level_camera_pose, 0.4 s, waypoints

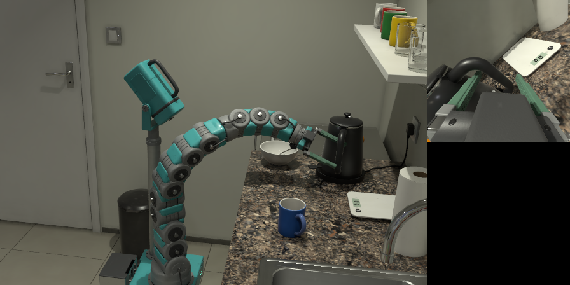R 448 681 1642, 89 34 -31, -46 65 -61, 80. Camera 1722, 1 37 93, 100 -2 0
R612670661589534469454565439080

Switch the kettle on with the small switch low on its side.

R601668666585545473449560439040
